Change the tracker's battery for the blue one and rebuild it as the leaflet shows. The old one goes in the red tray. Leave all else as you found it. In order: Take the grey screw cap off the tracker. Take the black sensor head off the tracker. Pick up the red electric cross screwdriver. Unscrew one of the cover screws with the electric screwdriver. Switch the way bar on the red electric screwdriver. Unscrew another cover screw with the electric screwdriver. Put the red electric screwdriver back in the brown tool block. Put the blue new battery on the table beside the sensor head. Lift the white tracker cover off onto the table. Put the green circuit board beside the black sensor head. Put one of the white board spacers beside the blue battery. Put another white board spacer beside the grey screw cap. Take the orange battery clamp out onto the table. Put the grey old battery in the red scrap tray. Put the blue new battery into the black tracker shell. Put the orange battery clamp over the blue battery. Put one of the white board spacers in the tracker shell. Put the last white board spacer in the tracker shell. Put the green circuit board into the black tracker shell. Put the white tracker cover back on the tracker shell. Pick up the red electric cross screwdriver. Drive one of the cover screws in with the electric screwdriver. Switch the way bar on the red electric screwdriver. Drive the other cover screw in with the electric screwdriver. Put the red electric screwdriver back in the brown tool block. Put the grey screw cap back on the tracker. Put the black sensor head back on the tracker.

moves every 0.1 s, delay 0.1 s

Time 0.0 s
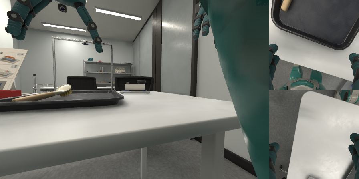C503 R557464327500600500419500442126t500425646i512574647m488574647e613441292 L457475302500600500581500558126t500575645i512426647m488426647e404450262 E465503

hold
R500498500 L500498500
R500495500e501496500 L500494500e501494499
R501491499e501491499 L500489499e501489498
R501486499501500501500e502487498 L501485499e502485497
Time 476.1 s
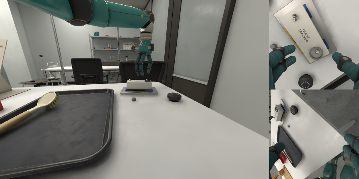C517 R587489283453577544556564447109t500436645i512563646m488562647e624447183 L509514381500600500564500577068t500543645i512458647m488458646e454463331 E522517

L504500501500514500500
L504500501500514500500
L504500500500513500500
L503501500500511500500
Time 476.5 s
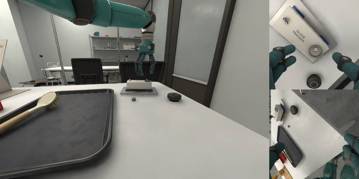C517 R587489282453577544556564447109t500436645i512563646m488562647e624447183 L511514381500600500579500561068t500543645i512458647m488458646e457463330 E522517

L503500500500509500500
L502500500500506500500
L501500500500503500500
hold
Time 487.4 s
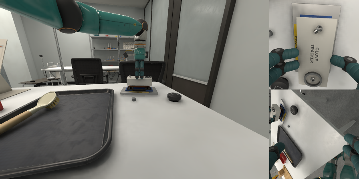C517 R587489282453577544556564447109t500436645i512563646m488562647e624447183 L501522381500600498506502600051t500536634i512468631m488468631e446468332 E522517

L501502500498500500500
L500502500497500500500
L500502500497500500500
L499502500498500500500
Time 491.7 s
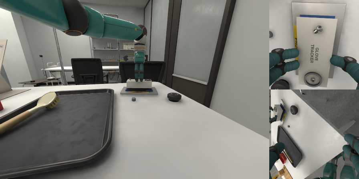C517 R587489282453577544556564447109t500436645i512563646m488562647e624447183 L501526381500600492507508599051t500536634i512468631m488468631e450469331 E522517

L500496500
L500495499
L500494499
L500494499
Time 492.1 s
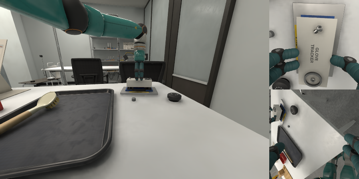C517 R587489282453577544556564447109t500436645i512563646m488562647e623447183 L501524381500600492507508599051t500536634i512468631m488468631e450468331 E522517

L500493500
L500492500
L500492500
L500492500
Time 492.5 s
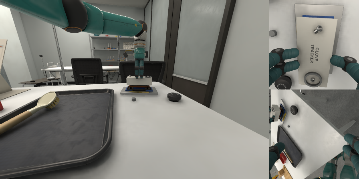C517 R587489282453577544556564447109t500436645i512563646m488562647e624447183 L501521381500600492507508599051t500536634i512468631m488468631e450467331 E522517

L500492500
L500492500t500494499i500506497m500507497
L500494500
L500495501
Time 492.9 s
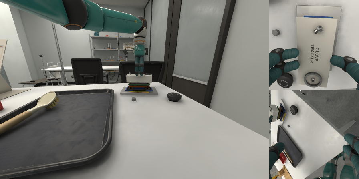C517 R587489282453577544556564447109t500436645i512563646m488562647e624447183 L501517381500600492507508599051t500536634i512468631m488468631e450465331 E522517

hold
L500499500
hold
hold
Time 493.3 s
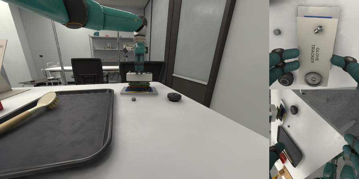C517 R587489282453577544556564447109t500436645i512563646m488562647e624447183 L501517381500600492507508599051t500537635i512468631m488469631e450465331 E522517

L500499500501500501500
L501499500502500501500
L501497499504500502500
L500497499505500503500
L500496500506500503500
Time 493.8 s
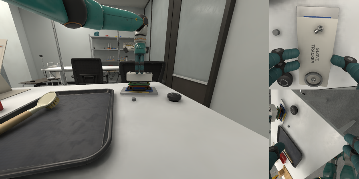C517 R587489283453577544556564447109t500436645i512563646m488562647e623447183 L501516381498600496507504600051t500537635i512468631m488469631e449464331 E522517

L500496500506500503500
L500496499506500504500
L500496499506500504500
L501496499506500504500
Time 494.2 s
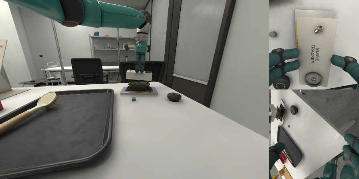C517 R587489282453577544556564447109t500436645i512563646m488562647e624447183 L501514381492600505507495600051t500537635i512468631m488469631e447463332 E522517

L501496500507500504500
L501496500507500504500
L500496500506500503500
L500496499505500503500
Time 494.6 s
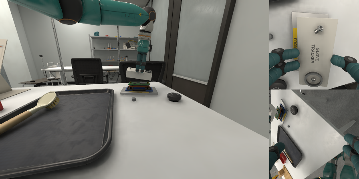C517 R587489282453577544556564447109t500436645i512563646m488562647e624447183 L501513381487598515507486599051t500537635i512468631m488469631e446462332 E522517

L500497499504500502500
hold
L500500500501500501500
hold
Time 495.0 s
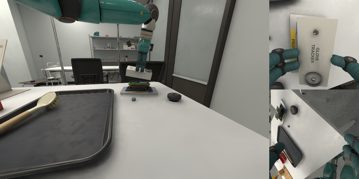C517 R587489282453577544556564447109t500436645i512563646m488562647e624447183 L501512381484597520508481598051t500537635i512468631m488469631e446461332 E522517

hold
hold
hold
L500501500498500499500
L500501500497500498500
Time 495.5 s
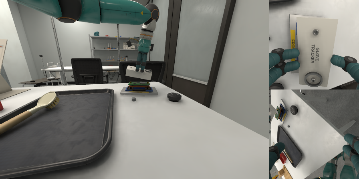C517 R587489282453577544556564447109t500436645i512563646m488562647e624447183 L501512381484597520508481598051t500537635i512468631m488469631e446461332 E522517

L500502500496500498500
L500502500496500497500
L500502500495500497500
L499502501495500497500
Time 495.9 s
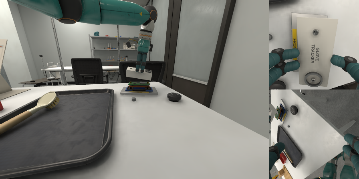C517 R587489282453577544556564447109t500436645i512563646m488562647e624447183 L501513381488598514507487599051t500537635i512468631m488469631e447462332 E522517

L500503500494500497500
L500502500494500497500
L500502501495500497500
L499503501495500497500
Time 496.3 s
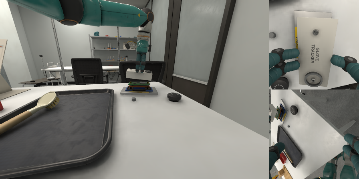C517 R587489283453577544556564447109t500436645i512563646m488562647e624447183 L501514381492600505507495600051t500537635i512468631m488469631e448463331 E522517

L499504501495500497500
L500505500495500496500
L500506500495500497500
L500505500496500498500
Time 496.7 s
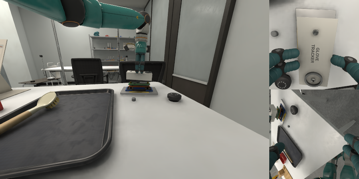C517 R587489282453577544556564447109t500436645i512563646m488562647e624447183 L501516381497600498507502600051t500537635i512468631m488469631e449465331 E522517

L500504500497500498500
L499503500498499498500
hold
L500501500499500500500
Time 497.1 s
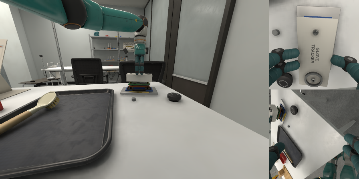C517 R587489283453577544556564447109t500436645i512563646m488562647e623447183 L501517380500600493506507600051t500537635i512468631m488469631e449465331 E522517

hold
hold
L500499500
hold
L500502500
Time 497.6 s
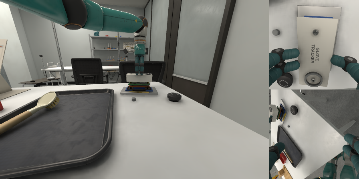C517 R587489282453577544556564447109t500436645i512563646m488562647e624447183 L501518380499600493506507600051t500537635i512468631m488469631e450465331 E522517

L500504501
L500505501501500500500
L499505500
L498505500
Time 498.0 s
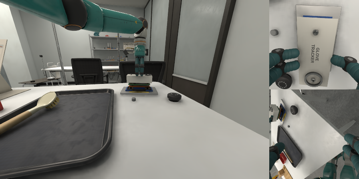C517 R587489282453577544556564447109t500436645i512563646m488562647e624447183 L501520381499600494506506600051t500537635i512468631m488469631e449466331 E522517

L499505500500500499500
L499505501
L500504501
L500504500
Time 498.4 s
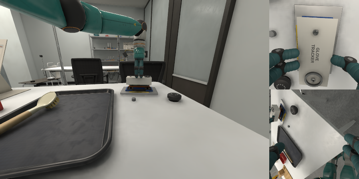C517 R587489283453577544556564447109t500436645i512563646m488562647e624447183 L501522381500600494506506600051t500537635i512468631m488469631e448468331 E522517

L501505500
L500505500
L500505500
L500503500
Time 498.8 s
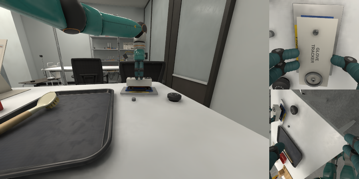C517 R587489283453577544556564447109t500436645i512563646m488562647e624447183 L501524381500600494506506600051t500537635i512468631m488469631e448469331 E522517

hold
hold
L500500499
hold
hold
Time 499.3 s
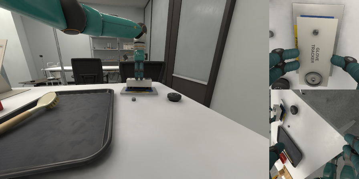C517 R587489282453577544556564447109t500436645i512563646m488562647e624447183 L501524381500600494506506600051t500537635i512468631m488469631e448469331 E522517

L500500500501501500500
L500501500t500493498i500504499m500505498
L500501500500500500500
hold
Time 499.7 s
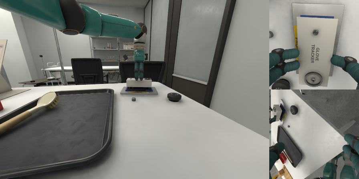C517 R587489282453577544556564447109t500436645i512563646m488562647e624447183 L501525381500600494507506600051t500537634i512468631m488468631e448469331 E522517

hold
L500500500
L500501500
hold
L500501500
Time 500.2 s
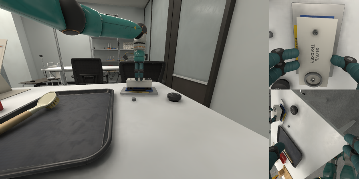C517 R587489282453577544556564447109t500436645i512563646m488562647e624447183 L501525381500600494507506600051t500536634i512468631m488468631e448469331 E522517

L500501500
L500501500
hold
hold
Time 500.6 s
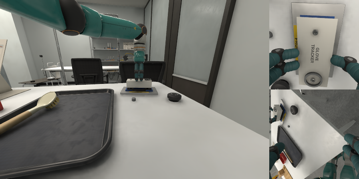C517 R587489282453577544556564447109t500436645i512563646m488562647e624447183 L501525381500600494507506600051t500536634i512468631m488468631e448469331 E522517

L500500500
hold
L500501500
L501501500
hold
L500500500
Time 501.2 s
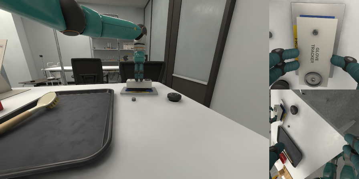C517 R587489282453577544556564447109t500436645i512563646m488562647e624447183 L501526381500600494507506600051t500536634i512468631m488468631e448470331 E522517

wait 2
L500500500
hold
L500501500
L500502500
L500502500
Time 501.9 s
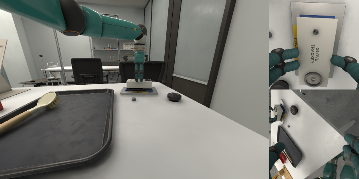C517 R587489282453577544556564447109t500436645i512563646m488562647e624447183 L501526381500600494507506600051t500536634i512468631m488468631e448470331 E522517

L500502500
hold
L500501500
L500501500
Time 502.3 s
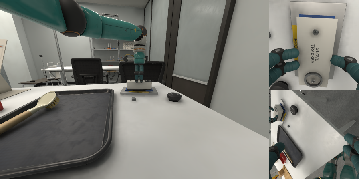C517 R587489282453577544556564447109t500436645i512563646m488562647e624447183 L501527381500600494507506600051t500536634i512468631m488468631e448470331 E522517

L499502500
hold
L500500500
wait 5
Lt500494498
Lt500497499i500502499m500502499
Lt500501501i500500501m500500501
Lt500502503i500498503m500498503
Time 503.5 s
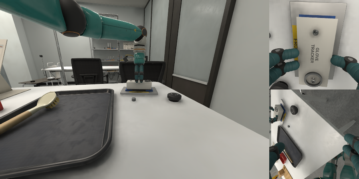C517 R587489282453577544556564447109t500436645i512563646m488562647e624447183 L501527381500600494507506600052t500537634i512468631m488468631e448470331 E522517

Lt500502502
hold
hold
Li500500501
Lt500499500
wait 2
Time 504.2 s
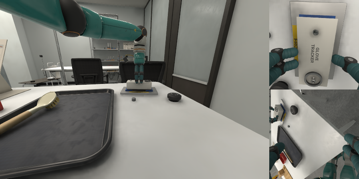C517 R587489283453577544556564447109t500436645i512563646m488562647e624447183 L501527381500600494507506600055t500538637i512466634m488466633e448470331 E522517

L500500500
L500498500
L500497499
L501496499
L501494500
L501492500
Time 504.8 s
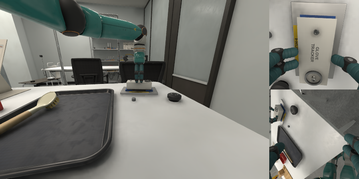C517 R587489282453577544556564447109t500436645i512563646m488562647e624447183 L501526380500600494507506600055t500538637i512466634m488466633e448470331 E522517

L500494500t500500499i500499500m500499501
Lt500499498
hold
Lt500499498
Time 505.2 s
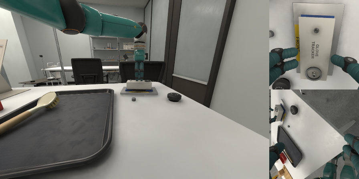C517 R587489283453577544556564447109t500436645i512563646m488562647e624447183 L501524381500600494507506600055t500537635i512465634m488465634e448469331 E522517

L500499500t500499499
L500494500
L499488499
L496481497
L493475495501500500500
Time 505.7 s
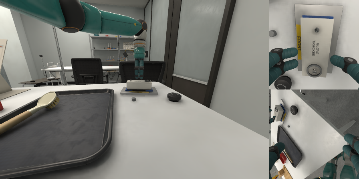C517 R587489282453577544555564447109t500436645i512563646m488562647e623447182 L501519380500600494507506600054t500536634i512465634m488465634e447466332 E522517

L486471490501499500500
L478472484501499500500
L474474481502499500500
L473475480i500500501m500500501
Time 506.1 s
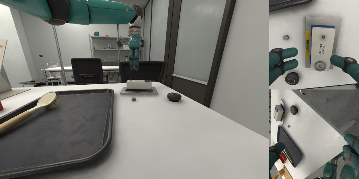C517 R587489283453577544555564447109t500436645i512563646m488562647e623447183 L492507374501600497506503600054t500536634i512465634m488465634e433461331 E522517

L473475480501499500500
L473476480501499500500t500501502i500498503m500498503
L471478480501499501500
L470482479t500502503i500497504m500497504
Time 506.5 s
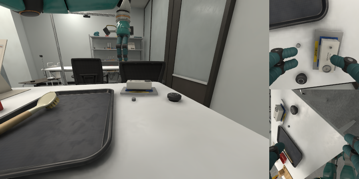C517 R587489282453577544555564447109t500436645i512563646m488562647e623447182 L480497365500600500504500600057t500537635i512463637m488463637e418457328 E522517

L469486477500500500500t500502503
L467489475t500503503i500497504m500497504
L467490474t500502503i500498503
L467491474t500503504i500498504m500498504
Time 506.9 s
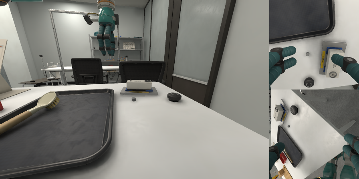C517 R587489282453577544555564447109t500436645i512563646m488562647e624447182 L466491355500600501504499600064t500540639i512460641m488459641e402453321 E522517

L467492477t500501503i500498503m500498503
L466492478t500501503i500498504m500498504
L467491477t500503503i500498503m500498503
L468491475t500504503i500498502m500498502
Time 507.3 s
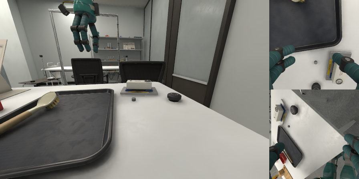C517 R587489283453577544555564447109t500436645i512563646m488562647e624447182 L451488345500600501504499600070t500543643i512456645m488456646e388449310 E522517

L469491475t500504502i500498501m500498501
L468492475t500504501i500497501m500497501
L468492476t500502500
L467492476t500503500i500497500m500497500
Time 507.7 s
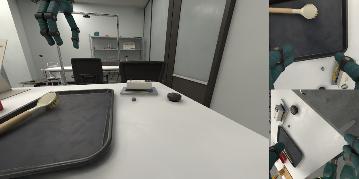C517 R587489283453577544555564447109t500436645i512563646m488562647e624447182 L437484334500600501504499600078t500548645i512453647m488453647e376442294 E522517

L466492476
L466492476t500503500i500496500m500497500e484487454
L467492477i500497500
L469492479t500503500i500497500m500497500
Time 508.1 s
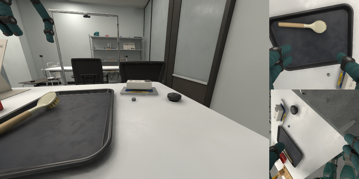C517 R587489283453577544555564447109t500436645i512563646m488562647e624447183 L423480324501600501504499600083t500551645i512450647m488450647e368435274 E522517

L474493481t500503500i500498500m500497500
L480494484t500504500i500497500m500496500
L487496489i500497500
L493497494
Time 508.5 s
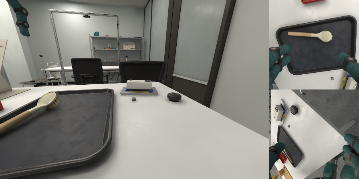C517 R587489283453577544555564447109t500436645i512563646m488562647e624447183 L414478317500600500504500600090t500555645i512447647m488447647e366433260 E522517

L497498498
hold
L500500500
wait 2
Lt500503501i500497500m500497500
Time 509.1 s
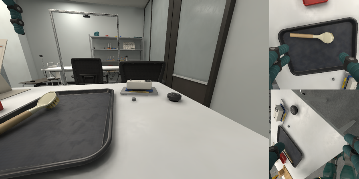C517 R587489283453577544556564447109t500436645i512563646m488562647e624447183 L413477316500600500504500600092t500555645i512446647m488446647e366433259 E522517

Lt500510502i500490501m500490501
Lt500516501i500484501m500487501
Lt500514499m500487500
Lt500508499i500490499m500489499
Lt500505499
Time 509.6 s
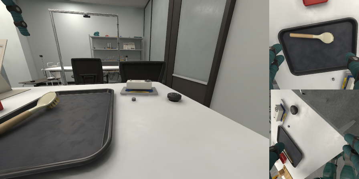C517 R587489283453577544556564447109t500436645i512563646m488562647e624447183 L413477316500600500504500600124t500571646i512430648m488431648e366433259 E522517

hold
hold
hold
B499503503
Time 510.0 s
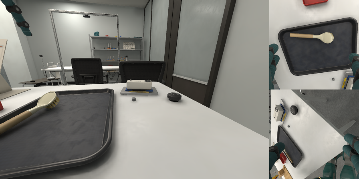C517 R587489283453577544556564447109t500436645i512563646m488562647e624447183 L413477316500600500504500600126t500575646i512427647m488426647e366433259 E522517

B497508509
B495513516
B493518522
B492523528
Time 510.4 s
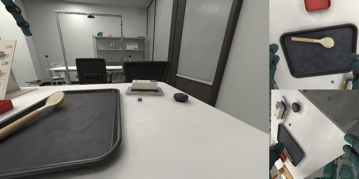C517 R587494282452577543557564448109t500436645i512563646m488562647e626452183 L413482312500600500502500600126t500575646i512427647m488426647e367438254 E522517

B490527533
B489531536
B487533539
B487535542
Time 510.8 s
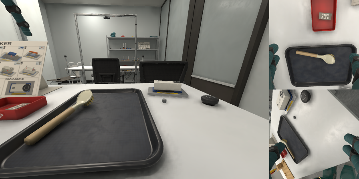C518 R588493285452577543557564449109t500436645i512563646m488562647e628451186 L413482313500600500501500600126t500575646i512427647m488426647e368437255 E522517

B486535543
L500500500 B486535543
B487535542
B488533540
